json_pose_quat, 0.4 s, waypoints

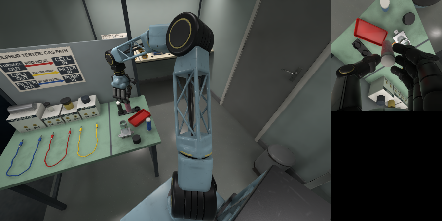R 738 -80 1098, 0 1 -100, -53 85 1, 31, tips 0 -25 175, 30 21 177, 0 29 179, -30 22 177. Camera 5 152 1662, 57 -45 -69, -62 -79 0
{"arm": {"position": [0.738, -0.080, 1.098], "rotation": [0.001, 0.274, -0.962, -0.003], "gripper": 0.031, "thumb": [0.000, -0.025, 0.175], "index": [0.030, 0.021, 0.177], "middle": [0.000, 0.029, 0.179], "ring": [-0.030, 0.022, 0.177]}}

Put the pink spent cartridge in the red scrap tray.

{"arm": {"position": [0.773, -0.156, 1.075], "rotation": [-0.001, 0.274, -0.962, -0.001], "gripper": 0.016, "thumb": [0.000, -0.019, 0.173], "index": [0.030, 0.020, 0.177], "middle": [0.000, 0.018, 0.176], "ring": [-0.030, 0.021, 0.177]}}
